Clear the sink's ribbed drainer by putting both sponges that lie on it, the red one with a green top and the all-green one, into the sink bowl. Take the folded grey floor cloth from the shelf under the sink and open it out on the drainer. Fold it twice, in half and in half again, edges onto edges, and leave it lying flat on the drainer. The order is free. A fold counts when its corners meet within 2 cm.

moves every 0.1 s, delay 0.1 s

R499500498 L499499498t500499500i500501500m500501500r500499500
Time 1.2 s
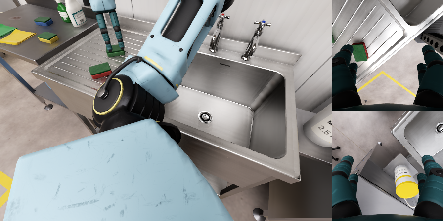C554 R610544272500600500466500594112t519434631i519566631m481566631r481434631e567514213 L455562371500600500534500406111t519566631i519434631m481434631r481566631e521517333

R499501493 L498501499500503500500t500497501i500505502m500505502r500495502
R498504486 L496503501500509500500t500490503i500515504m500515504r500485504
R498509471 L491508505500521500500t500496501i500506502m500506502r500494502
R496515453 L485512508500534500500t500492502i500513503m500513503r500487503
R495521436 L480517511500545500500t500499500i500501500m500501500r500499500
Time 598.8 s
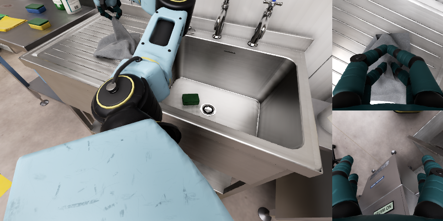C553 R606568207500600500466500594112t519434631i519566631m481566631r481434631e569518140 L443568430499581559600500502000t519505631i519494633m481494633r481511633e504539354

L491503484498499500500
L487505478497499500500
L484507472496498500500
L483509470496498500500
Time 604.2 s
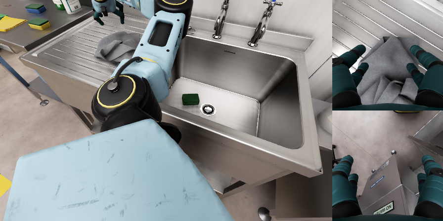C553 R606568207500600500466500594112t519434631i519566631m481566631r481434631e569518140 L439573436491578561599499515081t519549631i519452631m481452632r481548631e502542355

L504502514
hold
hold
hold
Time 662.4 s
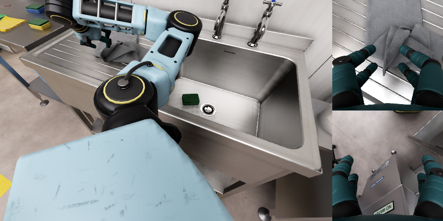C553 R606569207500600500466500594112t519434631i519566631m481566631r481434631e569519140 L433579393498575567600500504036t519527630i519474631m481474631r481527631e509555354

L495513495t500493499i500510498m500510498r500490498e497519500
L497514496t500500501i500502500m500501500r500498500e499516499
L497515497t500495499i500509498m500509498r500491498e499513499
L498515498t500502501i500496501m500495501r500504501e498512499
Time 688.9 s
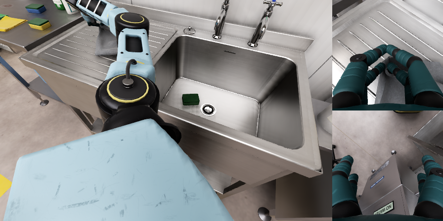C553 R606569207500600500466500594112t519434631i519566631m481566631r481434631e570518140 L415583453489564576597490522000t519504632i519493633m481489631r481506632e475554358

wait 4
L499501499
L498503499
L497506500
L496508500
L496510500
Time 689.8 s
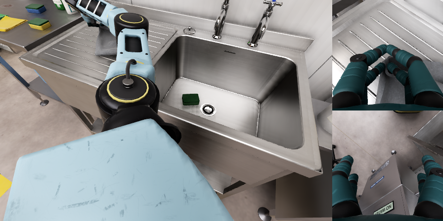C553 R606569207500600500466500594112t519434631i519566631m481566631r481434631e570518140 L414585454489564577597490522000t519504632i519493633m481489631r481506632e474554358

L496511500500499500500
L496512500
L497512499
L497511499499500500500
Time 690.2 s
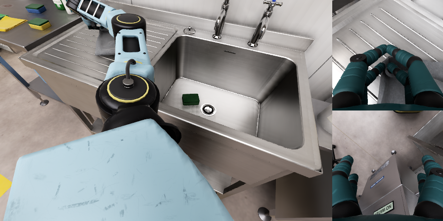C553 R606568207500600500466500594112t519434631i519566631m481566631r481434631e570518140 L413589454489564576597490523000t519504632i519493633m481489631r481506632e473555358

L497509499
L497507499
L498505498
hold
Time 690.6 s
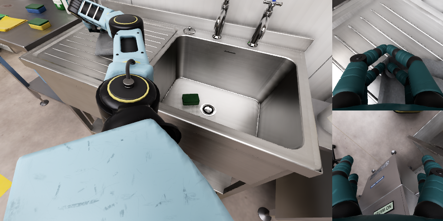C553 R606568207500600500466500594112t519434631i519566631m481566631r481434631e570518140 L412592454489564576597490523000t519504632i519493633m481489631r481506632e472555357

hold
hold
hold
L497499500
L495499501t500484491i500525486
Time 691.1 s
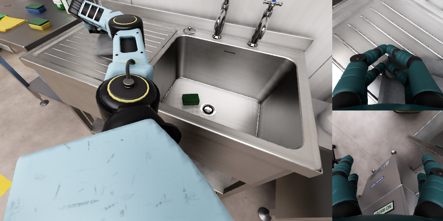C553 R606569207500600500466500594112t519434631i519566631m481566631r481434631e570518140 L412592454489564576597490523000t519504632i519493633m481489631r481506632e472555357

Lt500491494i500517490m500515493r500486492
Lt500504498i500502496m500503498r500500497
Lt500512499i500491498m500495500r500509499
Lt500512499i500489499m500493500r500510499
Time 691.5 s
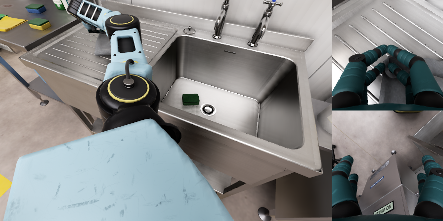C553 R606568207500600500466500594112t519434631i519566631m481566631r481434631e570518140 L411592454489564576597490523000t519509631i519492631m481488630r481510631e470555357

Lm500493501r500509500
Lm500497500r500505500
Lm500499500r500501500
hold
L499497499
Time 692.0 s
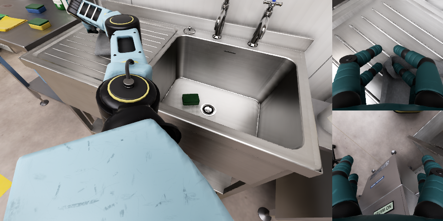C553 R606568207500600500466500594112t519434631i519566631m481566631r481434631e570518140 L411592454489564576597490523018t519517631i519483631m481483631r481518631e470555357

L499495500
L499490500
L499486501
L500482501501500499500
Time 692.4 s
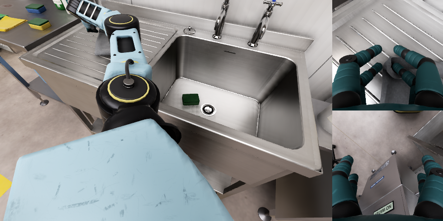C553 R606568207500600500466500594112t519434631i519566631m481566631r481434631e570518140 L411590455489564576597490523018t519517631i519483631m481483631r481517631e469555357

L501480501t500503501i500497500m500497500r500503500
L502479500500500500500
L505478498499501501500t500506500i500494500m500494500r500506500
L509478496498501503500t500506500i500494500m500494500r500506500
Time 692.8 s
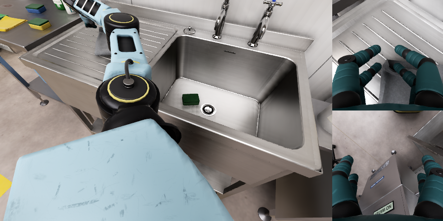C553 R606568207500600500466500594112t519434631i519566631m481566631r481434631e570518140 L412584455489565575597490523025t519521631i519480631m481480631r481520631e469554357

L513479494498502503500
L516479494497502504500t500508500i500492500m500492500r500508500
L517480493497502504500t500505500i500494500m500494500r500506500
L518481493496502504500t500510500i500489500m500490500r500510500
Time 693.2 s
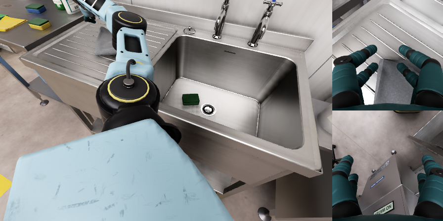C553 R606569207500600500466500594112t519434631i519566631m481566631r481434631e570518140 L416578454488567574598494521041t519529631i519472631m481472631r481528631e474554358

L518483492496502504500t500504500i500495500m500495500r500505500
L519485492496502503500t500511500i500489500m500489500r500511500
L520488492496502502500t500505500i500495500m500494500r500506500
L521490492497503501500t500512500i500488500m500487500r500512500
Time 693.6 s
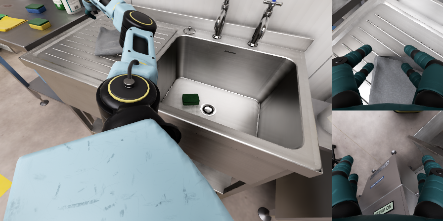C553 R606568207500600500466500594112t519434631i519566631m481566631r481434631e570518140 L422573451487569571598499519060t519539631i519462632m481462631r481538631e480554358

L521492492497503500500t500505500i500494500m500494500r500506500e515505500
L522494492497503499500t500512500i500487500m500488500r500513500
L522496492496503499500t500505500i500493500m500494500r500507500
L522497492t500512500i500487500m500487500r500513500
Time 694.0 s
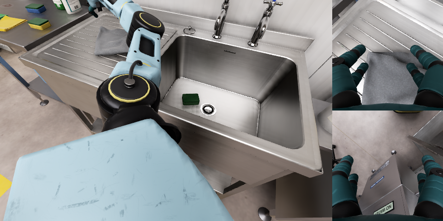C553 R606568207500600500466500594112t519434631i519566631m481566631r481434631e569518140 L429571449489572569599500516081t519549632i519452632m481452631r481549631e485555359

L523498492497502499500t500506500i500493500m500493500r500507500
L522498492497503499500t500513499i500487499m500486499r500513499
L521498493497503499500
L517498494497502500500
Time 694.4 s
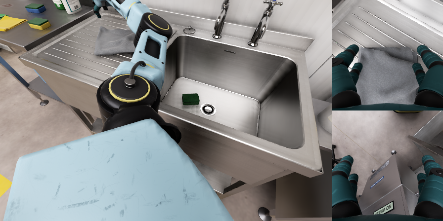C553 R606568207500600500466500594112t519434631i519566631m481566631r481434631e569518140 L436570447491574567599499514106t519562631i519439631m481439631r481561631e490556358

L512498495t500502500m500497500r500503500
hold
L503499498
hold
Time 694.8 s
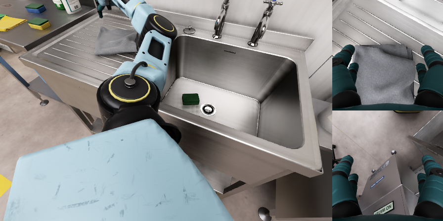C553 R606568207500600500466500594112t519434631i519566631m481566631r481434631e569518140 L440570446491575565599500513111t519564631i519437631m481436631r481564631e493556358

hold
L500500500t500499500i500501500m500501500r500499500
L501501502500499500500t500495501i500507502m500507502r500493502
L503504506501496501500t500495500i500505500m500505500r500495500
L506506509502494502500t500490500i500510500m500510500r500490500
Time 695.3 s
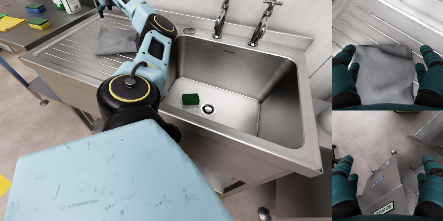C553 R606568207500600500466500594112t519434631i519566631m481566631r481434631e569518140 L440571447491575565599500514103t519560632i519441632m481440632r481560632e493556358

L508508512502493503500t500499500i500502500m500502500r500498500
L509509513502492503500t500494501i500510501m500510501r500490501
L509509513502492504500t500491499i500508499m500508499r500493499
L509509514502491503500t500490499i500509499m500509499r500491499
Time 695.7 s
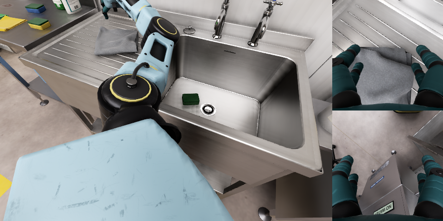C553 R606568207500600500466500594112t519434631i519566631m481566631r481434631e569518140 L443574451483574566597503522086t519552632i519450632m481449632r481551632e495558357

L509509514502491504500t500491499i500509499m500508499r500492499
L509509514503491503500t500488500i500511500m500511500r500489500
L509509514503492504500t500488500i500511500m500511500r500489500
L509510514503492503500t500498500i500503500m500503500r500497500
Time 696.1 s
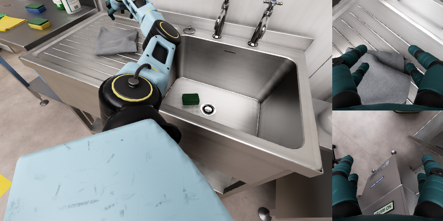C553 R606568207500600500466500594112t519434631i519566631m481566631r481434631e569518140 L445577456474571565595506532060t519538631i519461631m481460631r481540631e496560357

L509510514502492503500t500494499i500511499m500511499r500489499
L509510514502491503500t500490500i500510500m500509500r500491500
L508509514502491504500t500488500i500512500m500512500r500488500
L508510513503492503500t500489500i500510500m500511500r500489500
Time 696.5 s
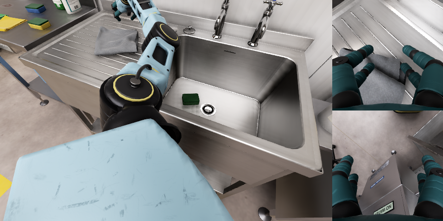C554 R606567204500600500466500594112t519434631i519566631m481566631r481434631e569517137 L448580458465569563591509541040t519528631i519472631m481470631r481530631e494560354

L507511511502494503500t500497500i500507499m500507499r500493499
L505512508502496502500t500496500i500504500m500504500r500496500
L503513506t500496500i500506499m500506499r500494499
L502513504t500491497i500512496m500513496r500487496
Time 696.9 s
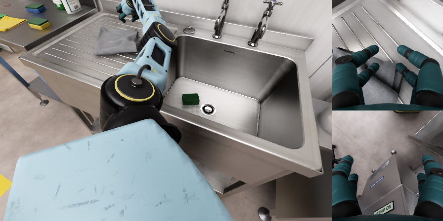C554 R606567204500600500466500594112t519434631i519566631m481566631r481434631e569517137 L450583461460567563588510546027t519522631i519479631m481478631r481522631e492561354

L501513503t500498499i500504499m500504499r500496499
L501512503t500502501i500496501m500497501r500503501
L500510502
L500507501
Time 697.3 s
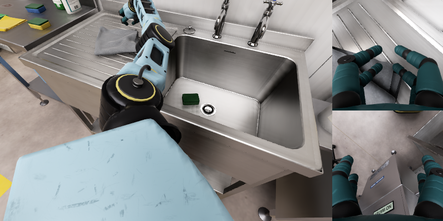C554 R606567204500600500466500594112t519434631i519566631m481566631r481434631e569517137 L450588463459567563588510546023t519521631i519481630m481480630r481520630e490561354

hold
hold
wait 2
L500500499
L500502499
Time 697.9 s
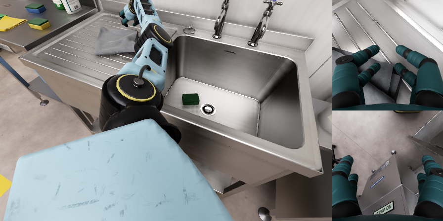C554 R606567204500600500466500594112t519434631i519566631m481566631r481434631e569517137 L450589463460567563588510546026t519521631i519479631m481479631r481521631e490561354

L500504498501500500500
L499505498
L499505498502499501500
L500505498
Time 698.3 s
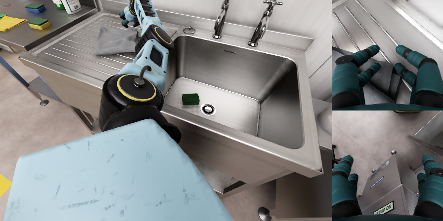C554 R606567204500600500466500594112t519434631i519566631m481566631r481434631e569517137 L451591463459566563588510546026t519521631i519479631m481479631r481521631e490563354

L500505498
L500505498501500501500
L500504498501500501500
hold
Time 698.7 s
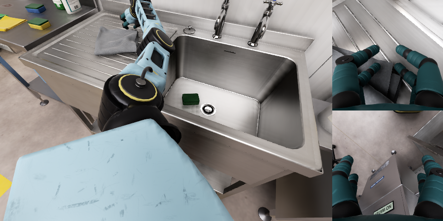C554 R606567204500600500466500594112t519434631i519566631m481566631r481434631e569517137 L451592463458565564588510547026t519521631i519479631m481479631r481521631e491565353

hold
hold
L499499499
hold
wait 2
